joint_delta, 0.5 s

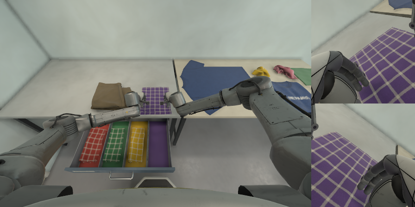R joints 66 36 -108 87 12 -45 113, 683 -85 851, 7 6 -100, 99 10 8, 36, tips 14 25 134, 25 77 135, 7 77 136, -11 77 131. L joints 41 32 -69 87 11 -55 76, 683 94 853, 7 -7 -100, -99 8 -7, 36, tips 14 -25 135, 25 -77 135, 6 -77 135, -11 -78 131. Torso joints 861. Base. Head 0 52. Camera 133 0 1552, 62 0 -79, 0 -100 0

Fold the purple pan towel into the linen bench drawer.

R508459481417569559470499t500500500i500500500m500500500r500500501 L522472492421559537467499t500500500i500501500m500501500r500500500 B500500500
